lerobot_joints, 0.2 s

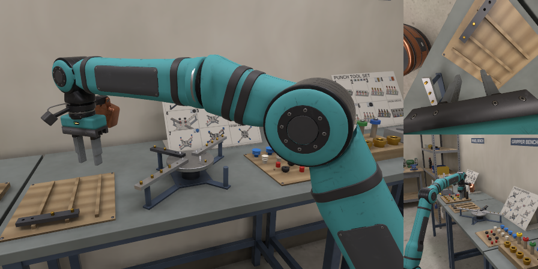R joints -38 25 64 0 91 82, 724 518 132, 0 -1 -100, 69 72 0, 44. Camera -25 487 412, 89 -35 -30, -37 -93 -2
{"j1.pos": -38.1, "j2.pos": 24.8, "j3.pos": 64.1, "j4.pos": -0.5, "j5.pos": 90.9, "j6.pos": 81.9, "grip.pos": 40}

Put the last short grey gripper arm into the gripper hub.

{"j1.pos": -43.2, "j2.pos": 27.3, "j3.pos": 61.9, "j4.pos": 0.0, "j5.pos": 90.5, "j6.pos": 110.4, "grip.pos": 40}
